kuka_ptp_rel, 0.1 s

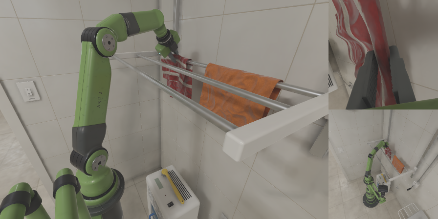R joints -32 15 67 -22 62 99, 469 269 1290, 64 31 -71, 74 0 67, 18. Camera 43 -399 1416, 42 78 -46, 88 -47 0

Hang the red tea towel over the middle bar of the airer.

PTP_REL {A1 -0.17, A2 -0.19, A3 -0.21, A4 -0.38, A5 0.56, A6 0.09}
GRIP(0.0)
